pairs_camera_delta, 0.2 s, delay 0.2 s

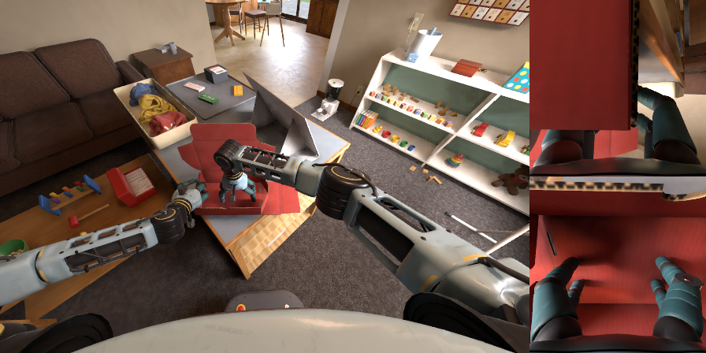R -101 72 675, -1 61 80, -100 2 -3, 102, tips 19 -59 131, 19 58 132, -19 58 132, -19 -59 131. L -244 34 639, -3 -39 92, -100 5 -1, 7, tips 18 12 129, 19 -11 131, -19 -3 129, -19 11 130. Base. Head -3 53. Camera 1416, 0 -61 -79

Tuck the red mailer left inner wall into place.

R: position x=+1 y=+4 z=+5 rotation rx=+0.0 ry=+0.1 rz=+0.1 grip=-1 thumb thumb_x=+0 thumb_y=+0 thumb_z=+0 index index_x=+0 index_y=+0 index_z=+0 middle middle_x=+0 middle_y=+0 middle_z=+0 ring ring_x=+0 ring_y=+1 ring_z=+0 | L: position x=-1 y=+1 z=+4 rotation rx=-0.1 ry=+0.0 rz=+0.1 grip=-7 thumb thumb_x=+0 thumb_y=-1 thumb_z=+0 index index_x=+0 index_y=+5 index_z=-2 middle middle_x=+0 middle_y=+0 middle_z=+0 ring ring_x=+0 ring_y=-2 ring_z=-1 | base forward=+0 left=+0 turn_left=+0.0
